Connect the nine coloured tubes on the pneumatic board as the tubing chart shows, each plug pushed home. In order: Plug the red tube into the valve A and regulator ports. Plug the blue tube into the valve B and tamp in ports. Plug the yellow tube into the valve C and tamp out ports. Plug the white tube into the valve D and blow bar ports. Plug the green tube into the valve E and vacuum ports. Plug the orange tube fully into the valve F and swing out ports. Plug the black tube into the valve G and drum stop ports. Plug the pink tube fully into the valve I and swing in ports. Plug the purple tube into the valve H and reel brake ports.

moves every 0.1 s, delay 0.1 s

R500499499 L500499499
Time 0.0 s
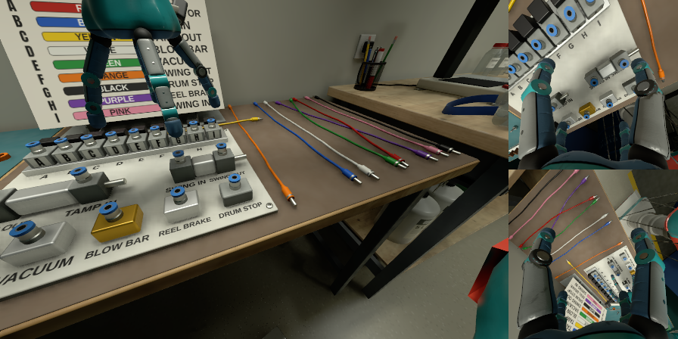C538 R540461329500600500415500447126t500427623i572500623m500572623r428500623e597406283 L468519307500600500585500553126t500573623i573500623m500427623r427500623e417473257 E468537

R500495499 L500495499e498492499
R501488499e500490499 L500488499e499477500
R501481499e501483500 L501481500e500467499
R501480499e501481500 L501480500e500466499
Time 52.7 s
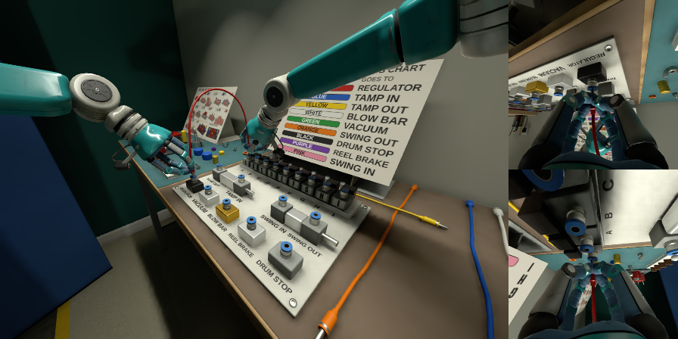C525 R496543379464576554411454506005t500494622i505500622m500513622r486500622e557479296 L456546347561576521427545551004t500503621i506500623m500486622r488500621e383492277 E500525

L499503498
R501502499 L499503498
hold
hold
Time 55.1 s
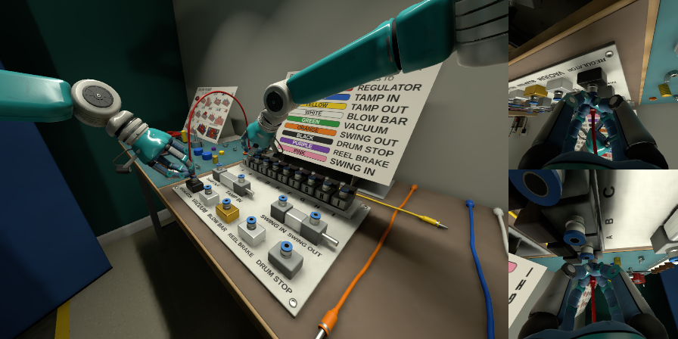C525 R496545379464576554411454506005t500494622i502500620m500512622r486500622e557481296 L456548347561576521427546551001t500501619i506500622m500486621r488500621e383493277 E500525

R501498499t500497497i502500497m500494495r507500495e499496500 L499498498t500501500i501500500m500499500r499500500
R502497498t500485501i519500503m500509501r493500501e500493501 L498498499t500503500i502500500m500498500r498500500
R502496498t500484502i520500504m500511502r491500502 L499497499t500503500i502500499m500497500r497500500
Rt500488502m500512502r490500502 L499496499t500505500i503500499m500497500r496500500
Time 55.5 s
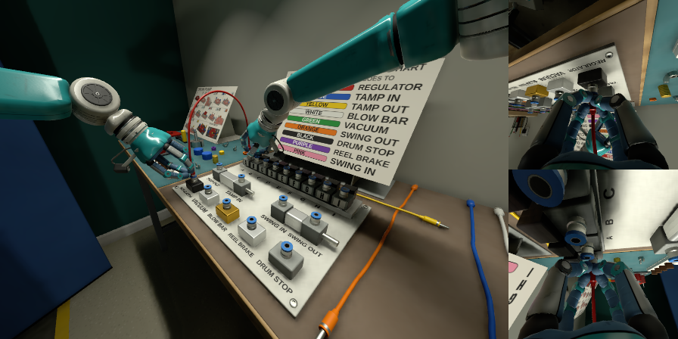C525 R496545378464577553411455506021t500483622i514500621m500517622r482500622e557479296 L456547346561577520426545550007t500504620i510500623m500483622r485500622e383492276 E500525

R500497498m500509502 Lt500515502i511500499m500488500r488500500
Rm500502500r498500500 L500498499t500515503i511500500m500487501r487500501
R500499499m500499500 Lt500513503i510500501m500492501r493500501
Lm500499501r500500501
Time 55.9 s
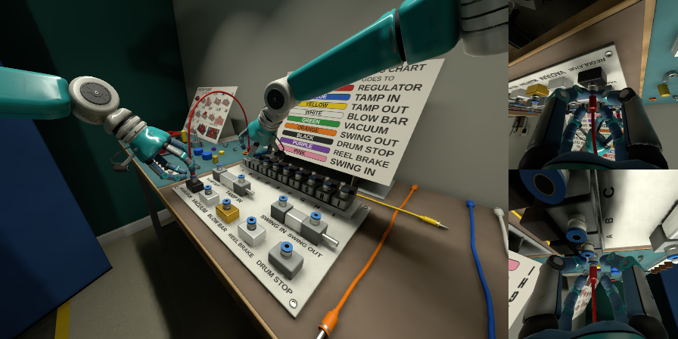C525 R496544378464577553411455506033t500478623i522500623m500524623r477500623e557478296 L456547346561577520426545550033t500519622i520500623m500472623r474500623e383492276 E500525

Rr501500500 Lm500504501
R500498498m500499500 L499498499t500502500m500505500r503500500
R501495496 L497495498r502500500
R504491493t500499501 L494491497
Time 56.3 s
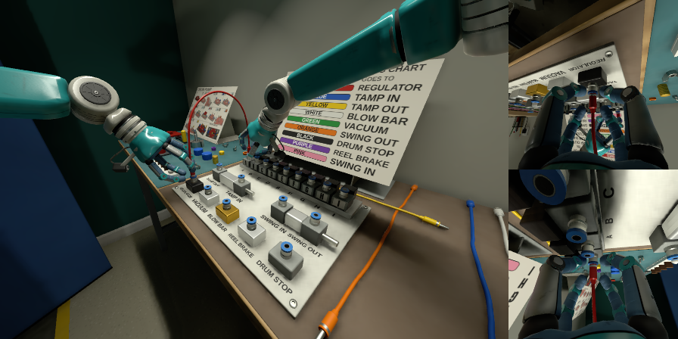C525 R497544378465577553411455506032t500478623i522500623m500523623r477500623e558477296 L455546346561577520426545550032t500522623i522500623m500476623r477500623e382492276 E500525

R507484488499502500500 L490483496
R510476484497504500500 L487474495500501500500e489484495
R512470479494507499500 L485465494e488478495
R514467476492510499500 L485459493500502501500
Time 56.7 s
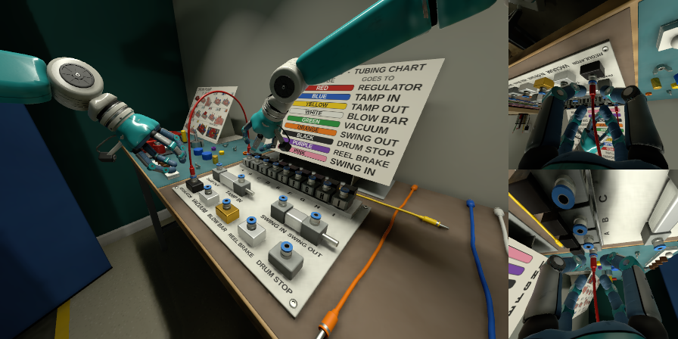C525 R501535371468579552411456514032t500477624i522500623m500523623r477500623e565464297 L450536344561577519427545551032t500523623i522500623m500477623r477500623e377485274 E500525

R514469472491512499500 L489457492500503502500
R513475468489513499500 L493458490500505503500
R511485463488514499500e507470492 L498462487500509505500
R508494459489514498500 L501466484500511507500
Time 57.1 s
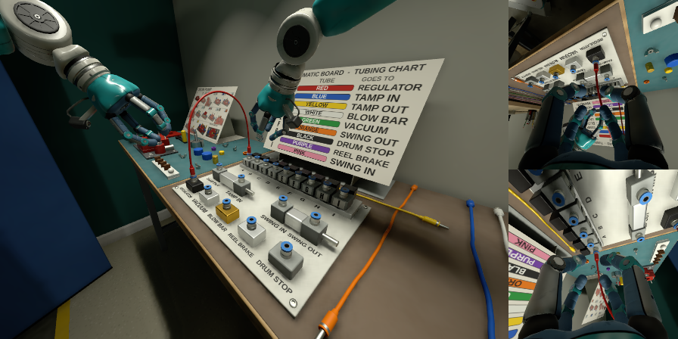C525 R507525358479587544416461537032t500477624i522500623m500523623r477500623e571449294 L446519340559580515429542557032t500523623i522500623m500477623r478500623e374476272 E500525

R507500457489513498500 L504469482500512508500
R507502457489514499500 L505470481500513508500
R507503457488514499500e501486495 L506472481500514508500e505480504
R506503456488514498500e499487495 L506472480500514508500
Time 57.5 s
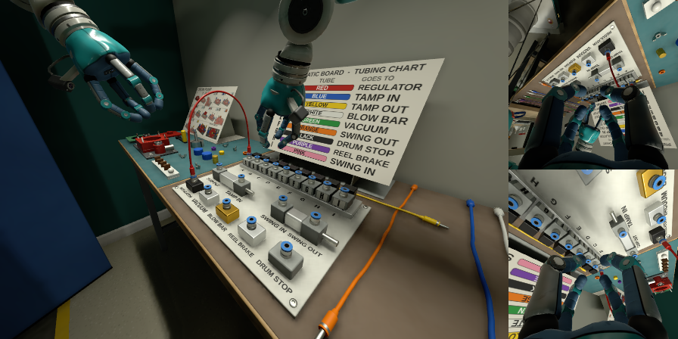C525 R510527339489594532425470560032t500477624i522500623m500523623r477500623e572441291 L448506332550586504437533570032t500523623i522500623m500477623r478500623e376468273 E500525

R506502456489514498500e500488495 L506471480500514508500
R506504456489513499500e501491496 L506471480500514508500
R506504456489513499500e501492496 L506470480501513508500
R506504456489514498500e501494497 L505470480501513507500
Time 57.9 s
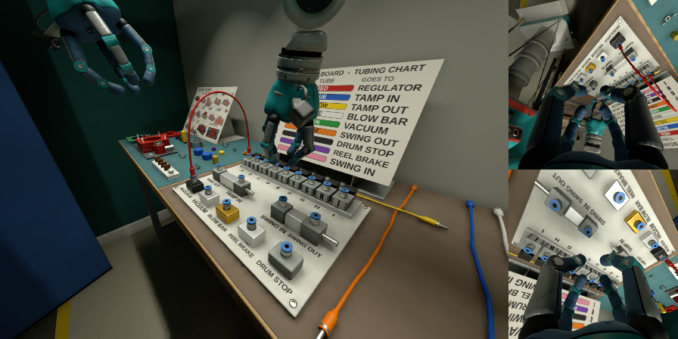C525 R513529320496598518439483577032t500477624i522500623m500523623r477500623e572437289 L450494324539592496449526582032t500523623i522500623m500477623r478500623e379460275 E500525

R505502458489513499500e501495497 L504471481500513507500
R505502462490512499500 L505473483500512507500
R505502470492509499500 L505480487500509506500
R503500480495506499500 L503486491500506504500
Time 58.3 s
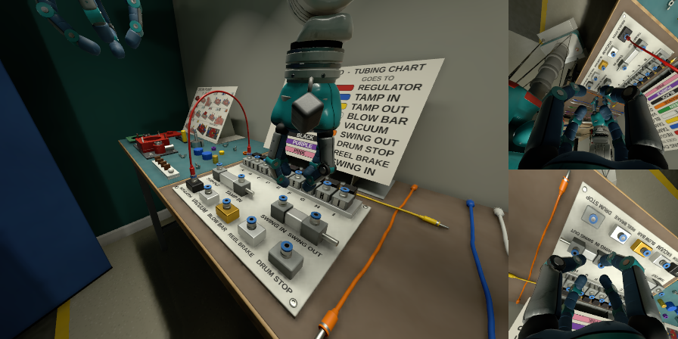C525 R516530304500600504453496588032t500477624i522500623m500523623r477500623e573434288 L452484317529595490461521590032t500523623i522500623m500477623r478500623e384453277 E500525

R501499490497503500500 L501492495
R499499496499501500500
R500499499
hold
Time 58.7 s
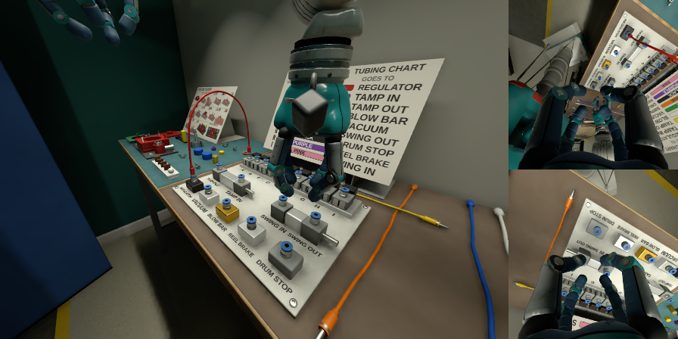C525 R516531301501600502456499590032t500477624i522500623m500523623r477500623e573434288 L452482316527596489463521591032t500523623i522500623m500477623r478500623e384452277 E500525

hold
hold
B500500498
B499500491
B498500480
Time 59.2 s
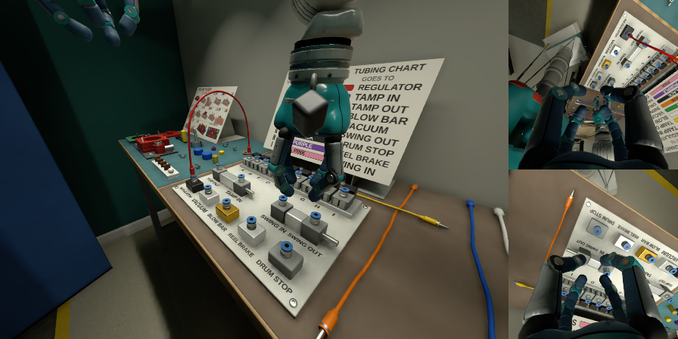C525 R516531301501600502456499590032t500477624i522500623m500523623r477500623e573434288 L452482316527596489463521590032t500523623i522500623m500477623r478500623e384452277 E500525

B496500469
L501498498 B495499460
L501498499 B494497451
R501499500 B493496443
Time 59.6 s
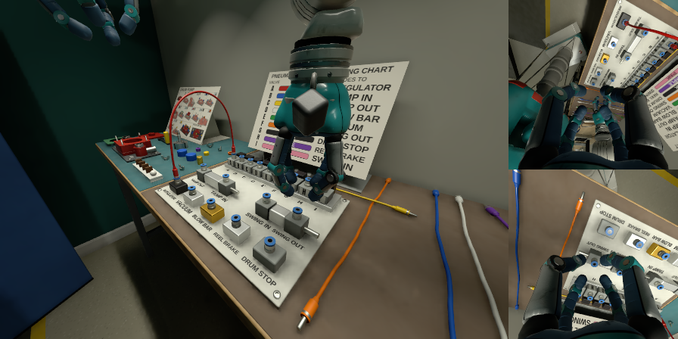C525 R516530301501600502456498590032t500477624i522500623m500523623r477500623e573435288 L453482316527596489463521590032t500523623i522500623m500477623r478500623e385453278 E500525

B493495434
L501499499500501500500 B492493426
B491491421
R500498499 L500498500 B490488414
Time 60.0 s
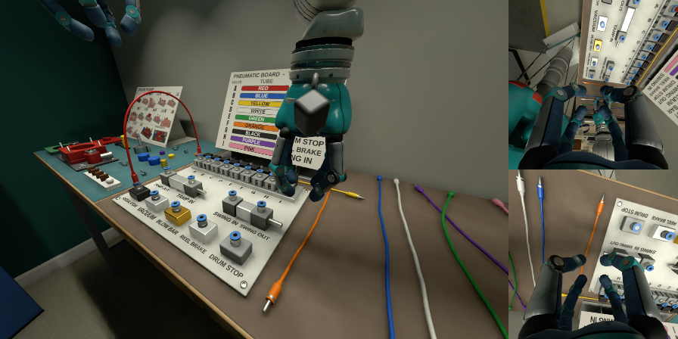C525 R516531301501600502456499590032t500477624i522500623m500523623r477500623e574435288 L453482316527596489464521591032t500523623i522500623m500477623r478500623e385453278 E500525

B490486411
B489484408
L501499499 B489481409
R500499499 L500499499 B489478409
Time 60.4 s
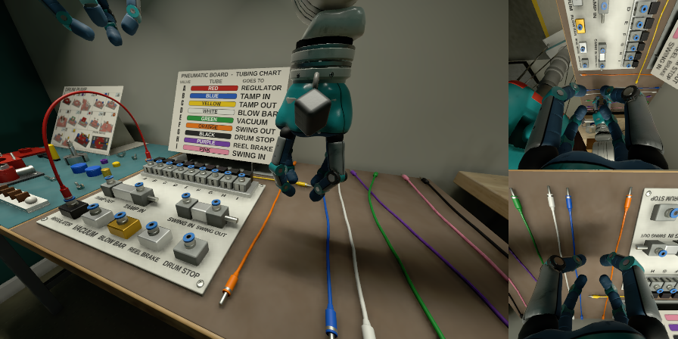C525 R516530301501600502456499590032t500477624i522500623m500523623r477500623e574434288 L453482316527596489464521591032t500523623i522500623m500477623r478500623e385453278 E500525

B489476412
B489473418
B489471423
R500498500 B490468433
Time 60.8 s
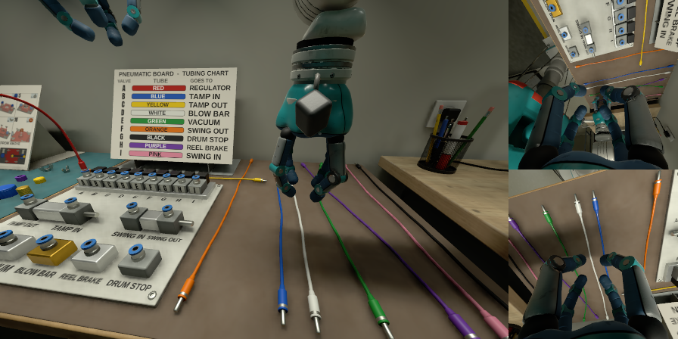C525 R517531301501600502456498590032t500477624i522500623m500523623r477500623e574434288 L453482316527596489464521591032t500523623i522500623m500477623r478500623e385453278 E500525

B491465441
B492463452
B493461464
L498498498 B494460471
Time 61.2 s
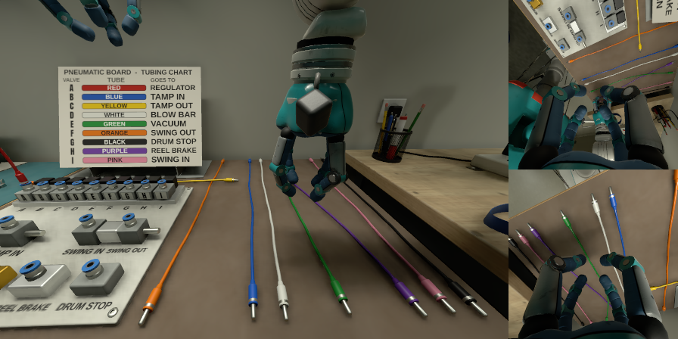C525 R517531301501600502456499590032t500477624i522500623m500523623r477500623e574434287 L453483316527596489464521591032t500523623i522500623m500477623r478500623e385453277 E500525

R499498498 B496459479
hold
hold
hold
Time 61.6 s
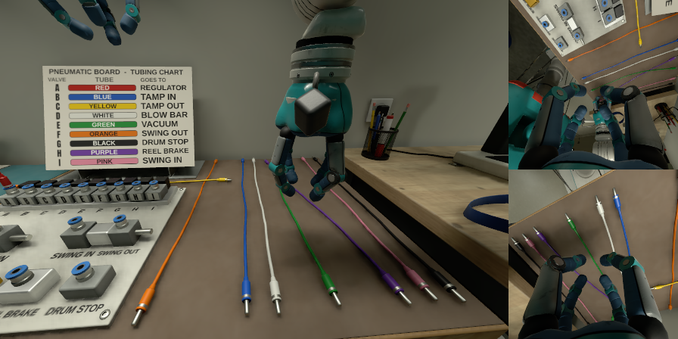C525 R516530301501600502456499590032t500477624i522500623m500523623r477500623e574434287 L453482316527596489464521591032t500523623i522500623m500477623r478500623e385452277 E500525

hold
hold
L500499499500499500500
L499499499
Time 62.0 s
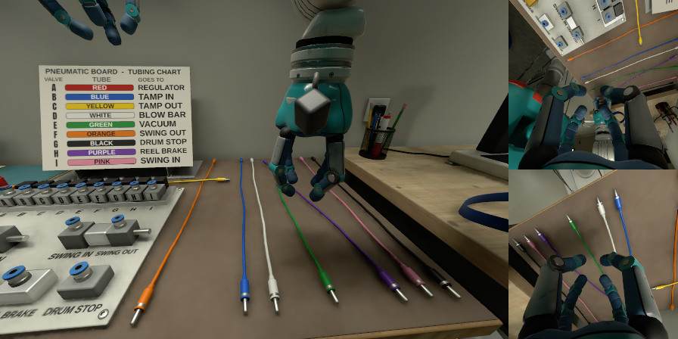C525 R516530301501600502456499590032t500477624i522500623m500523623r477500623e574434288 L453482316527596489463521591032t500523623i522500623m500477623r478500623e385453277 E500525

hold
hold
R498500498497499500500 L500502502501502502500 B500500500
R495502496494497501500 L501507505503504503500
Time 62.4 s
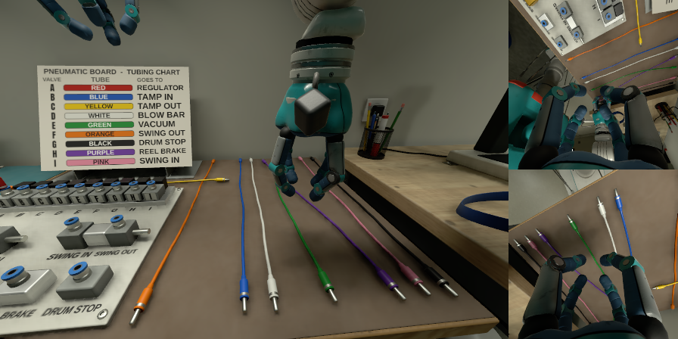C525 R516531301501600500455500589032t500477624i522500623m500523623r477500623e574435288 L452483316526596489463520591032t500523623i522500623m500477623r478500623e385453277 E500525

R494505493491496502500 L504513507505507506500
R488507492487494502500 L498518511507508508500
R485509491485492501500 L497522514508509509500
R486508488484492502500 L500522514508510509500
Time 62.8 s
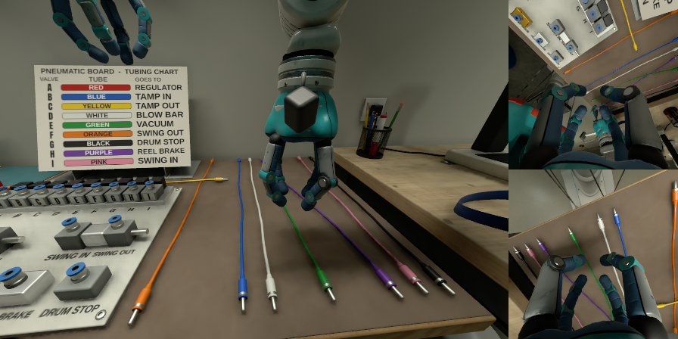C525 R511534297499598482448515584032t500477624i522500623m500523623r477500623e573444292 L452491321515599496473508596032t500523623i522500623m500477623r478500623e388455280 E500525

R488508487484493502500 L504521514508512510500
R489509489484494502500 L506522516509512510500
R489509490484494502500 L505523517509512510500
R488509490483493502500e486528505 L503524515508512510500
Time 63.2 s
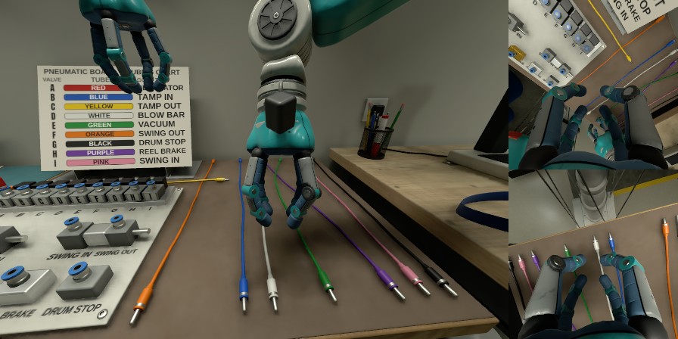C525 R506538292500591459439532572032t500477624i522500623m500523623r477500623e569457296 L453501329500600507490493599032t500523623i522500623m500477623r478500623e394458285 E500525

R487509489483493502500 L502522514508511509500
R486509489484493502500 L501522515509511509500
R486509489484493503500 L502523516509511510500e511505506
R487509490484493503500 L502523515508511510500
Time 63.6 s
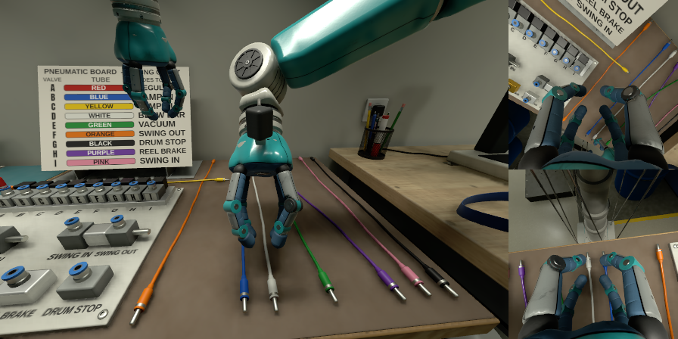C525 R500542287502578437431547555032t500477624i522500623m500523623r477500623e561471297 L454512336488597520509481598032t500523623i522500623m500477623r478500623e399461288 E500525

R489511491486494502500 L502520513508510508500
R490514492489495501500 L501517510507509507500
R493513494492496501500 L501510506504506505500
R496510496495498501500 L501504503502503502500
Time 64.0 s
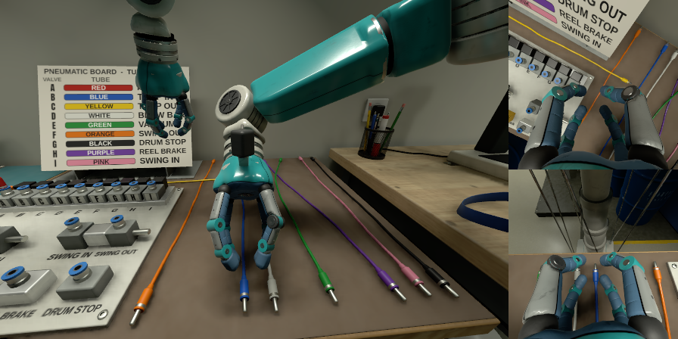C525 R496547284506565425426554540032t500477624i522500623m500523623r477500623e552483295 L454520341481593530524475594032t500523623i522500623m500477623r478500623e402463289 E500525

R499505498 L501501501
R499501499
hold
hold
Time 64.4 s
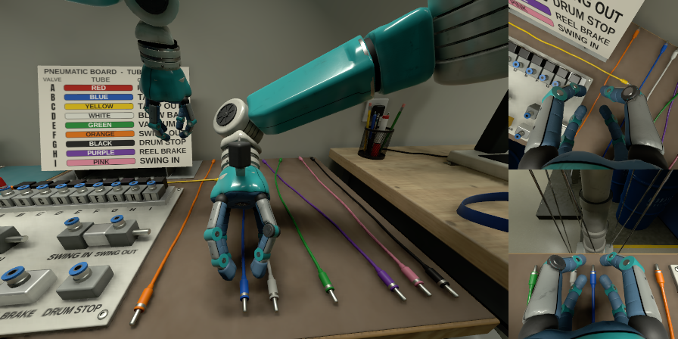C525 R496549284506564424425554539032t500477624i522500623m500523623r477500623e551485294 L454520342481593531525474593032t500523623i522500623m500477623r478500623e402464290 E500525

hold
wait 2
R501499500
hold
hold
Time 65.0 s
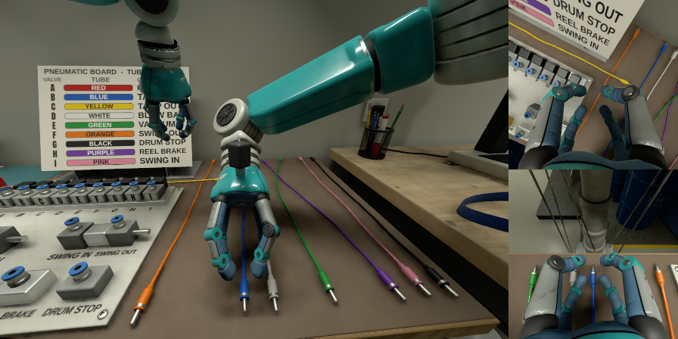C525 R496549284506564424425554539032t500477624i522500623m500523623r477500623e551485294 L454520342481593531525474593032t500523623i522500623m500477623r478500623e402464290 E500525

hold
R500502498504500500500
R500506498508499501500
R500508498511499501500
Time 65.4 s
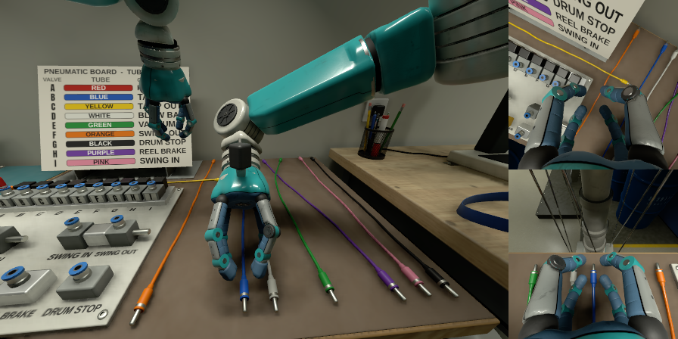C525 R496550284506567426425552541032t500477624i522500623m500523623r477500623e552484294 L454520342481593531525474593032t500523623i522500623m500477623r478500623e402464290 E500525

R499510498512500501500e504487502
R500511498509500501500
R500511499504500500500
R500510499
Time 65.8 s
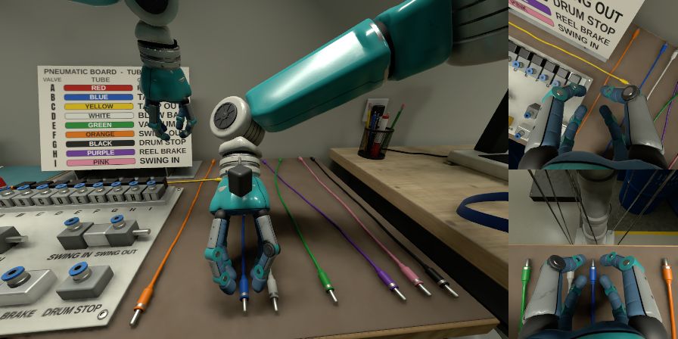C525 R496556284506577436424545547032t500477624i522500623m500523623r477500623e553481295 L454520342481593531525474593032t500523623i522500623m500477623r478500623e402464290 E500525

R499508499
hold
R500502499
hold
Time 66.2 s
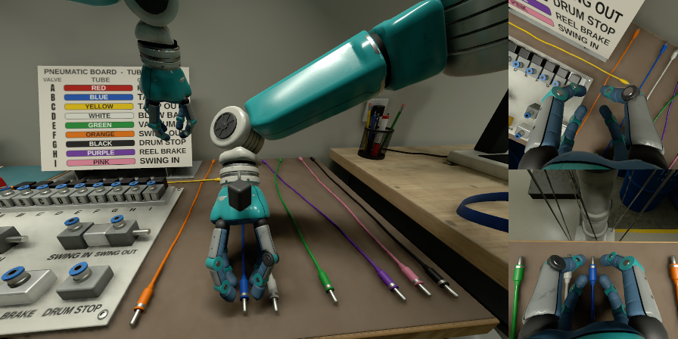C525 R496558284506577437424545548031t500477624i522500623m500521622r479500622e552483295 L454520342481593531525474593032t500523623i522500623m500477623r478500623e402464290 E500525

Rm500502501r498500501
Rt500506499i495500500m500498501r502500501
Rm500497501r503500501
Rt500506500i494500500m500497501r503500501
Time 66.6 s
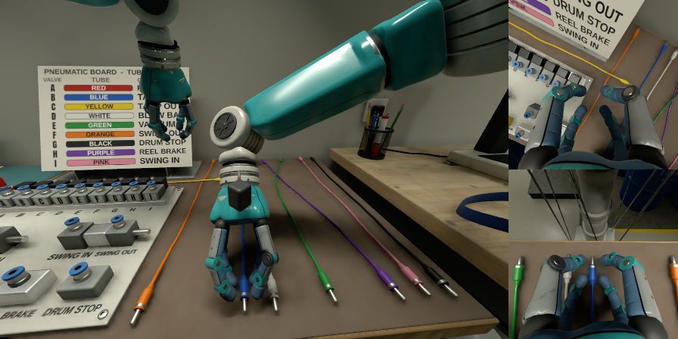C525 R496558284506577437424545548027t500480623i521500623m500520623r480500623e552483295 L454520342481593531525474593032t500523623i522500623m500477623r478500623e402464290 E500525

Rt500505500i494500499m500496500r504500500
Rt500505500i494500499m500496500r504500500
Rt500505500i495500500m500495500r504500500
Rt500505500i496500500m500501500r499500500
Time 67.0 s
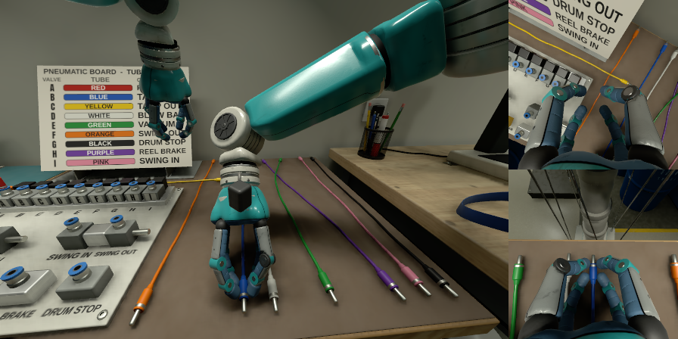C525 R496558284506577437424545548017t500486623i514500623m500516623r484500623e552483295 L454520342481593531525474593032t500523623i522500623m500477623r478500623e402464290 E500525

Rt500505500i496500500
Rt500505500i495500500
Rt500505500i495500500
Rt500505500i495500500
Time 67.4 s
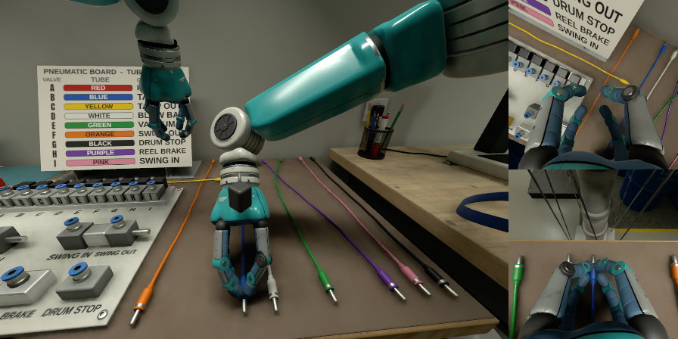C525 R496558284506577437424545548011t500492623i510500623m500516623r484500622e552483295 L454520342481593531525474593032t500523623i522500623m500477623r478500623e402464290 E500525

Rt500505500i494500500
R500500498t500504498i494500497m500497499r503500499
Rt500509494i486500491m500488495r512500495
Rt500507494i489500492m500490496r509500496
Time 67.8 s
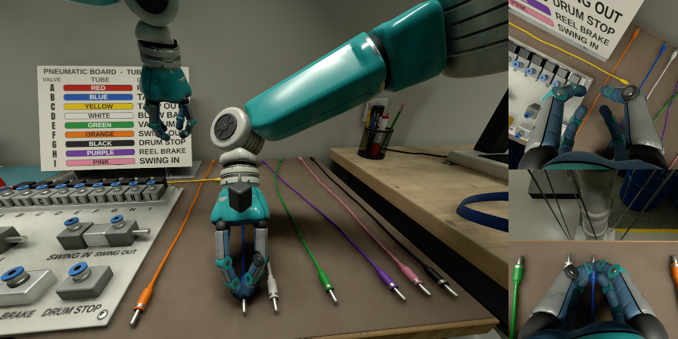C525 R496558284506577436424545548009t500494624i508500624m500516622r484500622e552483295 L454520342481593531525474593032t500523623i522500623m500477623r478500623e402464290 E500525

Ri490500494m500492497r507500497
Ri489500493m500492496r508500496
Rt500508496i488500493m500490495r509500496
Rt500509495i487500492m500489494r510500495
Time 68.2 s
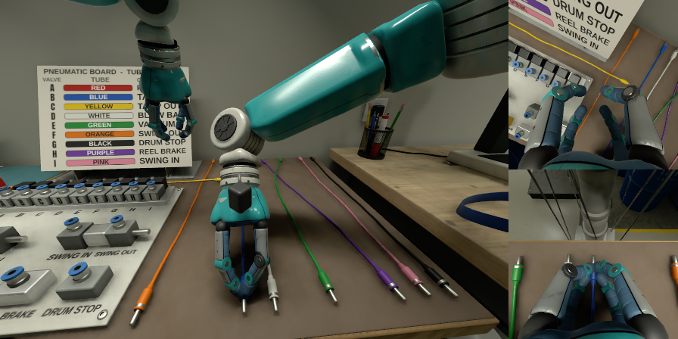C525 R496559284506577436424545548007t500495622i507500623m500515622r486500622e552483295 L454520342481593531525474593032t500523623i522500623m500477623r478500623e402464290 E500525

Ri486500491m500488494r511500494
Rt500510494i484500490m500487493r513500493
R500496499t500511493i483500489m500486493r514500493
R501493498i482500488m500485491r515500492 L501499500501501501500
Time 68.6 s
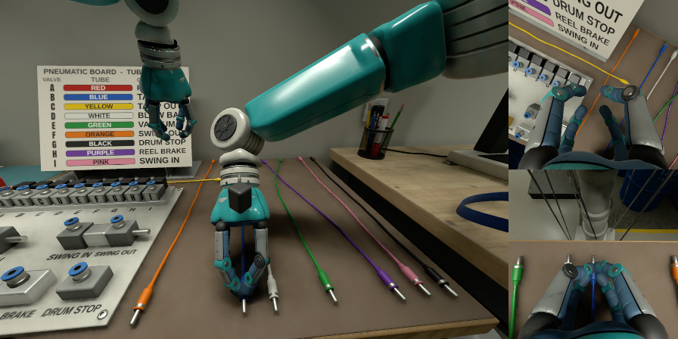C525 R496559284506577436424545547006t500495622i506500623m500514622r486500621e552483295 L454520342481593531525474593032t500523623i522500623m500477623r478500623e402464290 E500525

R501490497502499502500t500512492m500484491 L505502504502502501500
R501489494503498504500t500510494i485500490m500487493r511500494 L511506509504504501500
R502489490505498507500 L517512515507507502500
R503491486506497510500 L523517522510509503500
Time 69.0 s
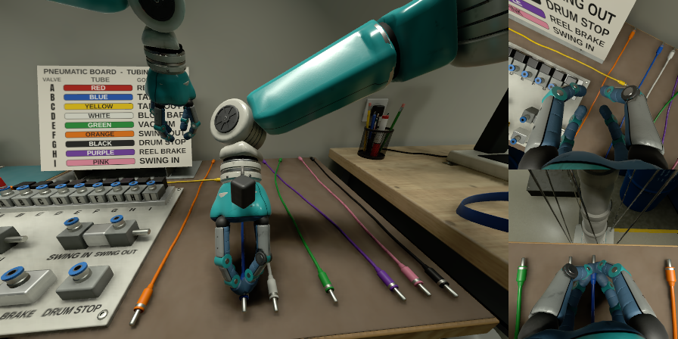C525 R496555282504579439422540547005t500496622i506500623m500514622r487500621e557479296 L458523345481591536529470591032t500523623i522500623m500477623r478500623e406466291 E500525

R504493484507496512500 L527519526512511504500
R504493483508496512500 L530520528513512504500
R504493483508496512500e520485501 L530521528513512504500
R503493483508495513500e518485501 L530522528513512504500
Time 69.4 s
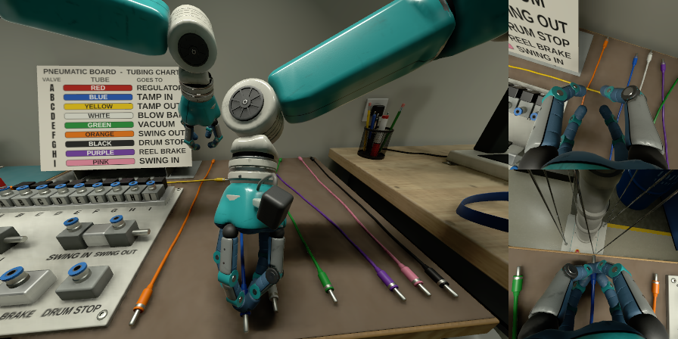C525 R497553276493585448414521546005t500496622i506500622m500514622r487500621e567473297 L469532358483582554545458579032t500523623i522500623m500477623r478500623e418473295 E500525

R504494483508495513500 L530522528513512504500e530520502
R505495483508496512500 L529524528512512504500
R503493486507497511500 L526520527512511503500
R503496486505497508500 L521523522510509502500
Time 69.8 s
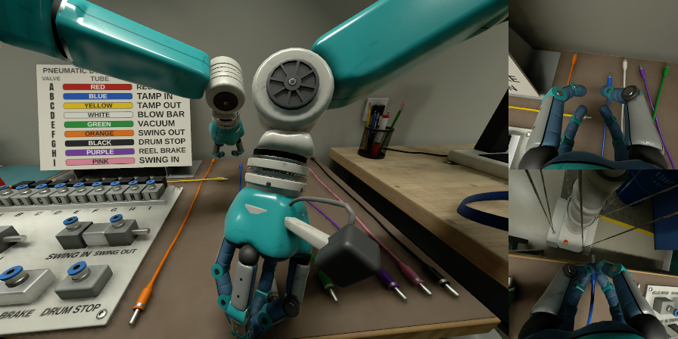C525 R499550269479588458409498541005t500496622i506500622m500514621r487500621e574467297 L482541371489571570561449561032t500523623i522500623m500477623r478500623e432482295 E500525

R502496491504498505500r512500494 L513518518507506501500
R501497495502499503500i484500490m500487493 L506513512503503501500
Rm500486493 L502506506
hold
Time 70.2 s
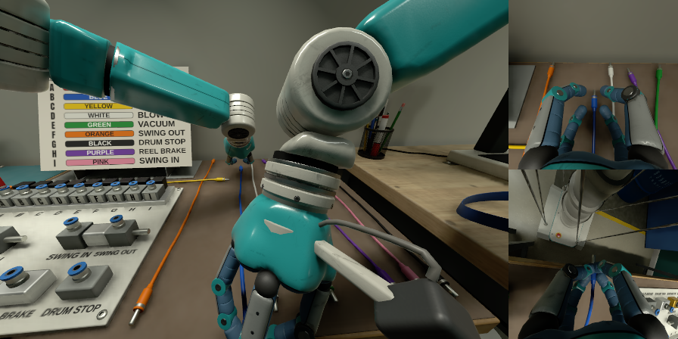C525 R499549266474588461408490539005t500496622i506500622m500514621r487500621e575466297 L487549378493565576566446552032t500523623i522500623m500477623r478500623e440488294 E500525

hold
hold
L499498499501500500500
L500500499500500500500
